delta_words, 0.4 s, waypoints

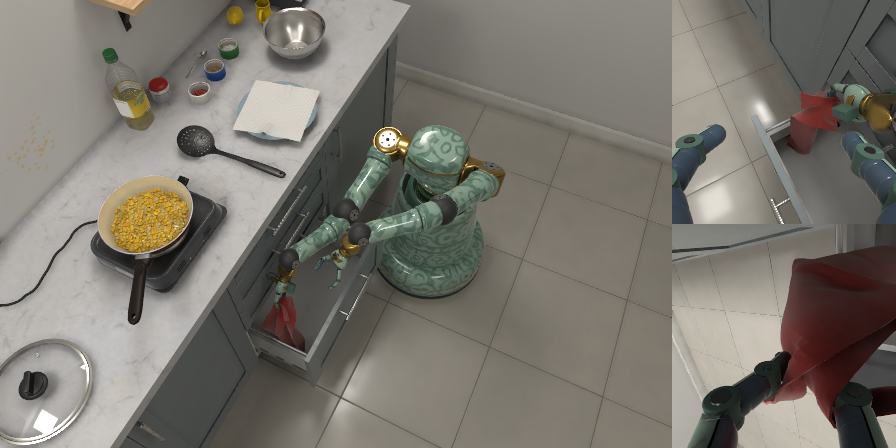R -237 1617 729, -27 81 -53, 44 59 68, 0, tips 0 0 96, 0 7 99. L -82 1412 724, -60 70 -39, -54 0 84, 59, tips 0 35 96, 0 -35 97. Camera 2193, -3 84 54, 100 3 0

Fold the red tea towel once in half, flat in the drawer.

R right 0t500519486i500467475 L right 0 open 1t500500500i500500500
